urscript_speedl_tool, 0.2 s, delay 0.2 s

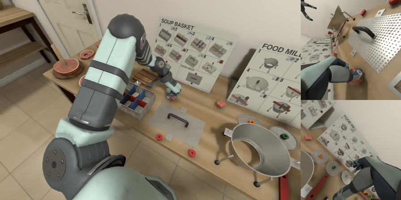R 500 288 104, 0 100 0, 61 0 79, 81, tips 13 -10 103, 18 89 104, 3 89 105, -11 90 102. L 119 527 430, 6 99 11, -86 0 50, 0, tips 34 -36 100, 17 -32 57, 4 -32 58, -10 -41 99. Base. Head 38 52. Camera 546, 0 79 61, 100 0 0

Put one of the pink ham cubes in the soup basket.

speedl(in_tool([0.000, 0.000, 0.000, 0.00, 0.00, 0.00]), a=5) # right
rq_move(0) # right
set_thumb([0.000, 0.000, 0.000]) # right
set_index([0.000, 0.000, 0.000]) # right
set_middle([0.000, 0.000, 0.000]) # right
set_ring([0.000, 0.000, 0.000]) # right
speedl(in_tool([0.000, 0.000, 0.000, 0.00, 0.00, 0.00]), a=5) # left
rq_move(255) # left
set_thumb([0.045, -0.007, -0.008]) # left
set_index([0.000, 0.000, 0.000]) # left
set_middle([0.000, 0.000, 0.000]) # left
set_ring([-0.003, -0.009, 0.002]) # left
set_base([0.000, 0.000, 0.00])
set_head([0.00, 0.00])
